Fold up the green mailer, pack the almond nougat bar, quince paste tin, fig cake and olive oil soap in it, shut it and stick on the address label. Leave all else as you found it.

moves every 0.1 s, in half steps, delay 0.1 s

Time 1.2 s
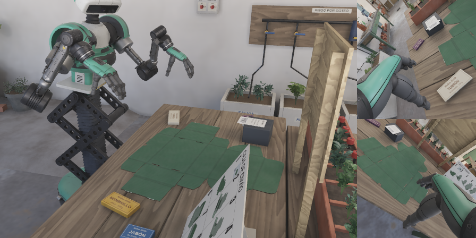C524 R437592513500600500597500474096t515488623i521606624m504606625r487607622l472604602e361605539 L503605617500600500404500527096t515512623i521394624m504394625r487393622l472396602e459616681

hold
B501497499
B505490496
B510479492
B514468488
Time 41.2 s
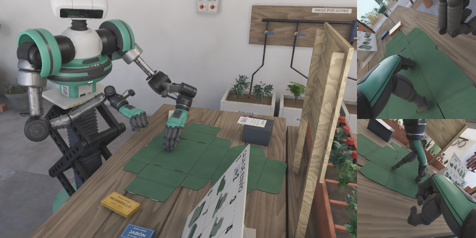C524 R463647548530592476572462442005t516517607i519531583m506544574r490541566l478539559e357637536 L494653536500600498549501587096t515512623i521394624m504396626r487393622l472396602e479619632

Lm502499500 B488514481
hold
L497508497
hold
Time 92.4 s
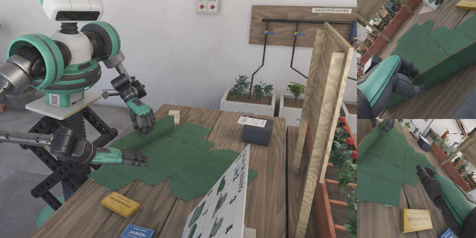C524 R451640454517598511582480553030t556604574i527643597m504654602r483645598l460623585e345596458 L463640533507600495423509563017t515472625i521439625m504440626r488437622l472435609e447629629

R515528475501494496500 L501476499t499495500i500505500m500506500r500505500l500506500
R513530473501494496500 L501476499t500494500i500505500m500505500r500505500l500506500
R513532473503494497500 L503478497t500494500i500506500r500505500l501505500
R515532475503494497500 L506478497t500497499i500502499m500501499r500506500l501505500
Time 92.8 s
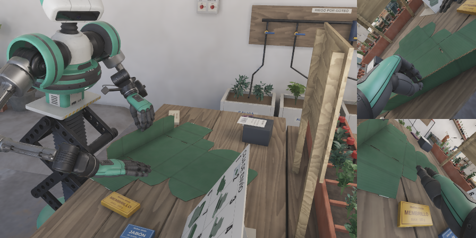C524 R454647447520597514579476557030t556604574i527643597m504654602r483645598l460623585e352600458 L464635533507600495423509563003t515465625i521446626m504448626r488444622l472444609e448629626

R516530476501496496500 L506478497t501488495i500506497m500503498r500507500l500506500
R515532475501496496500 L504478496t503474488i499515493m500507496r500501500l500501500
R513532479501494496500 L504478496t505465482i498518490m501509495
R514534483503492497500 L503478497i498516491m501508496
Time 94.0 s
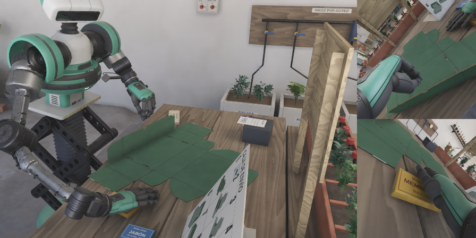C524 R462667438523595522570469564030t556604574i527643597m504654602r483645598l460623585e375610461 L466623531507600495423508563000t514454622i521449626m506451625r488449622l472447609e452627617

hold
L499506501t505473485
L497512503t504482491i499511495m499503497r500496500l499495500
L496514504t502504499i500494499m499491500r499486501l499490501
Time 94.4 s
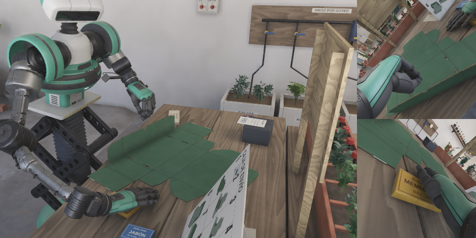C524 R462667438523595521570469564030t556604574i527643597m504654602r483645598l460623585e374610461 L466623531507600495423509563000t514454622i521449626m506451625r488449622l472447609e452627618

L496514504t501522503i501484501m499482502r500482500l500482500
L496514504t500525503i501482500m499480501r500487499
L496514504i500485500r501491499l501492499
L496512504m500493499r500495500l501494499
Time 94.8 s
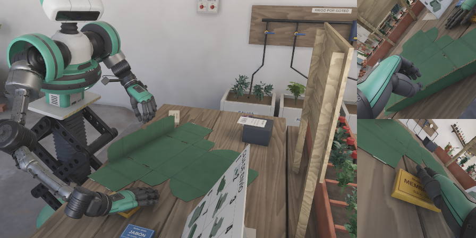C524 R462667438523595521570469564030t556604574i527643597m504654602r483645598l460623585e374610461 L465626532507600495423509563021t515470624i522435626m504434626r487432622l472431610e451628620

L496514504t500503500
L496526504m500499500l500497500e497502520
L496538501
L496546501
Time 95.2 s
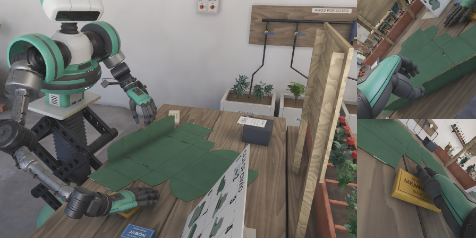C524 R462667438523595521570469564030t556604574i527643597m504654602r483645598l460623585e374610461 L464630532507600495423509563036t515479624i521427625m504427625r487427622l473425609e450628623

L499550501
L500554503
L500552503
L499532501
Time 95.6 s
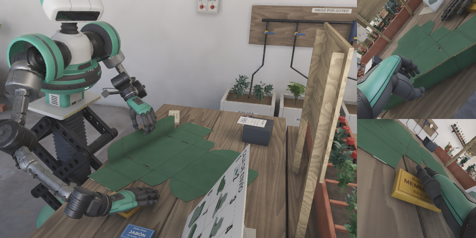C524 R462667438523595521570469564030t556604574i527643597m504654602r483645598l460623585e374610461 L464640533507600495423508564037t515479624i521427625m504427625r487427622l472425609e447630629

hold
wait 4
L500498500
hold
hold
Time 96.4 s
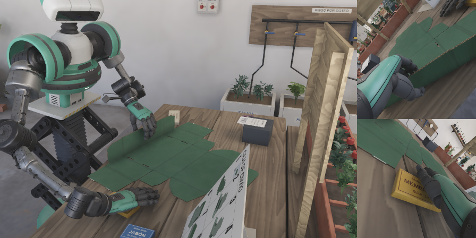C524 R462667438523595521570469564030t556604574i527643597m504654602r483645598l460623585e374610461 L463644533507600495423509563037t515479624i521427625m504427625r487427622l472425609e446630631

hold
Lt500495500i500505500m500505500r500506500l500505500
hold
Lt500495500i500505500m500505500r500506500l500505500
Lt500496500i500505500m500505500r500506500l500505500
Lt500496500i500505500m500505500r500506500l500505500
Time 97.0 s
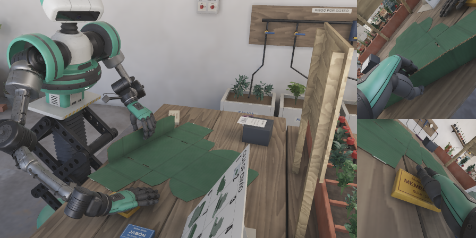C524 R462667438523595521570469564030t556604574i527643597m504654602r483645598l460623585e374610461 L463644533507600495423509563027t515474624i521432625m504432625r487433622l472430609e446630631

Lt500496500i500505500m500505500r500506500l500505500
Lt500496500i500505500m500505500r500506500l500505500
Lt500496500i500505500m500505500r500506500l500505500
Lt500495500i500505500m500505500r500506500l500505500
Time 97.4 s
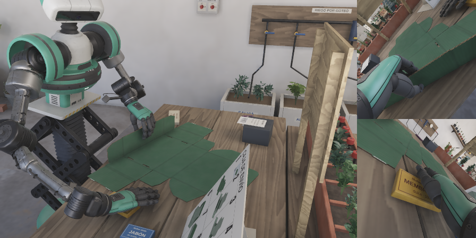C524 R462667438523595521570469564030t556604574i527643597m504654602r483645598l460623585e374610461 L463644533507600495423509563016t515469624i521438625m504439625r487441622l472436609e446630631

Lt500495500i500505500m500505500r500506500l500505500
Lt500495500i500505500m500505500l500505500
Lt500495500i500506500m500506500l501505500
Lt500499500i499502500m500501500l501506500
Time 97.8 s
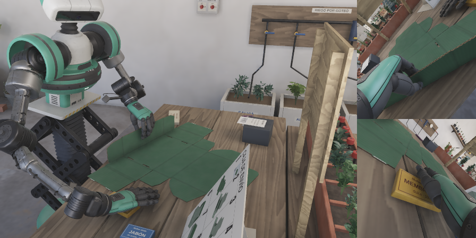C524 R462667438523595521570469564030t556604574i527643597m504654602r483645598l460623585e374610461 L463644533507600495423509563004t515464625i521445626m504445626r487447622l472443609e446630631

Lt501486495i499506497m500502498r501504498
Lt503473488i499512494m501505496r501505498
Lt504466481i499516491m501508495r501506497l501502499
Lt504468483l500502499
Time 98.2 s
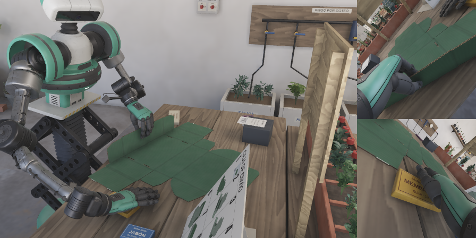C524 R462667438523595521570469564030t556604574i527643597m504654602r483645598l460623585e374610461 L463644533507600495423508564000t516461624i521448625m504447624r487448622l473448610e446630631

Lt504468483i499518491m500509496
Li501519491
hold
Li500519491
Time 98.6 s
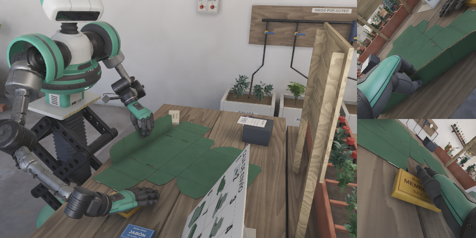C524 R462667438523595521570469564030t556604574i527643597m504654602r483645598l460623585e374610461 L463644533507600495423509564000t515460623i519448625m504448624r487449622l472449609e446630631

L500494500500500500500
L501488499500504500500
L501480499500508500500
L501476499500508500500
L501472499500508500500
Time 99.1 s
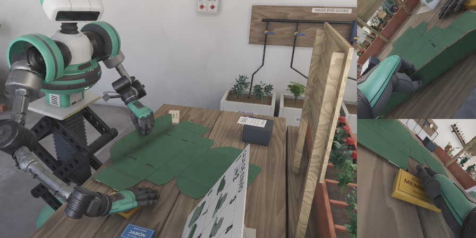C524 R462667438523595521570469564030t556604574i527643597m504654602r483645598l460623585e374610461 L464642532507600495425509566000t516460624i521447625m504448624r487450621l472450609e447629630

L503468497500508500500
L503466497500506500500
L503466497500504500500e519490488
L504466499500504500500
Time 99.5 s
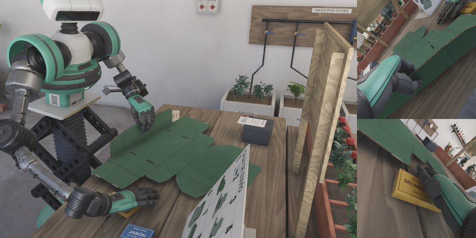C524 R462667438523595521570469564030t556604574i527643597m504654602r483645598l460623585e374610461 L464636532506600494429508570000t516460623i521447625m504449624r488451621l473450609e449628628

L503466497
L501466496t502469484i498520490r500502499
L501466496
L503466497
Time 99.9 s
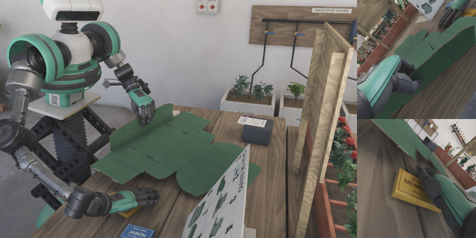C524 R462667438523595521570469564030t556604574i527643597m504654602r483645598l460623585e374610461 L465629531506600494430508571000t516459623i521447625m504449624r488451621l473450609e452627625

L504466499
L504474499
L503486500
hold
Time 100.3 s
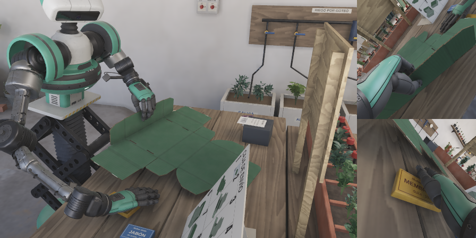C524 R462667438523595521570469564030t556604574i527643597m504654602r483645598l460623585e374610461 L465623531506600494430508571000t516459623i521447625m504449624r487451621l473450609e454625621

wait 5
Lt501470484i499521489
hold
hold
L504492501
L510482502
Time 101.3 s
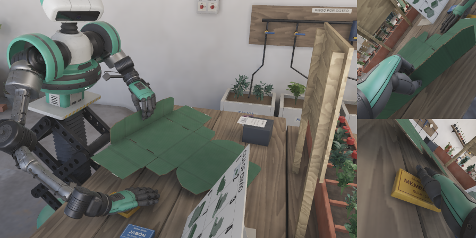C524 R462667438523595521570469564030t556604574i527643597m504654602r483645598l460623585e374610461 L466622531506600494430508571000t516459623i520447625m504449624r487451621l473450609e455625621

L513478502
R503500503 L513478502500498500500
R517500509501498499500 L514476503
R531500515 L514476503
